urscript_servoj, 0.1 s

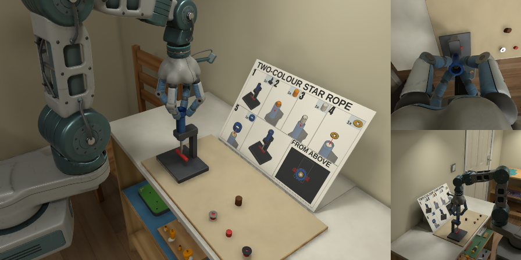R joints 8 -23 -2 116 0 67 154, 516 54 991, 0 0 -100, -76 -65 0, 31, tips 0 -25 157, 25 0 157, 0 26 157, -25 0 157. Torso joints 559. Camera 152 -636 1440, 43 71 -55, 86 -51 0
servoj([0.1424, -0.4016, -0.0376, 2.0181, 0.0019, 1.1651, 2.6961])
rq_move(205)
set_thumb([0.000, -0.025, 0.157])
set_index([0.025, 0.000, 0.157])
set_middle([0.000, 0.026, 0.157])
set_ring([-0.025, 0.000, 0.157])
set_torso([0.559])

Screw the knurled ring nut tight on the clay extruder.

servoj([0.1847, -0.4650, -0.0264, 2.0062, 0.0025, 1.1660, 2.6055])
rq_move(197)
set_thumb([0.000, -0.028, 0.157])
set_index([0.028, 0.000, 0.157])
set_middle([0.000, 0.029, 0.157])
set_ring([-0.028, 0.000, 0.157])
